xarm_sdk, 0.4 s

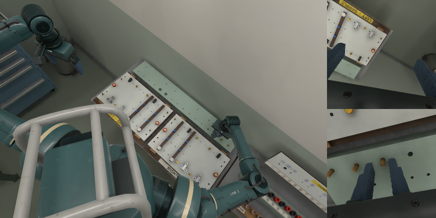R 491 -360 40, 1 0 -100, 32 95 0, 24. L 339 362 445, 0 0 -100, 0 100 0, 110. Base. Camera 67 -100 1047, 40 8 -91, 39 -92 9
right.set_servo_cartesian([491.2, -360.0, 39.8, 179.8, 0.5, 161.2])
right.set_gripper_position(185)
left.set_servo_cartesian([339.1, 361.6, 444.5, -180.0, 0.0, -180.0])
left.set_gripper_position(850)
base.move(0.0, 0.0, 0.0)

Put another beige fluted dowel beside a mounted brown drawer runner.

right.set_servo_cartesian([492.2, -360.2, 37.0, 180.2, 0.6, 161.2])
left.set_servo_cartesian([339.1, 361.6, 444.4, -180.0, 0.0, -180.0])
base.move(0.0, 0.1, 0.0)
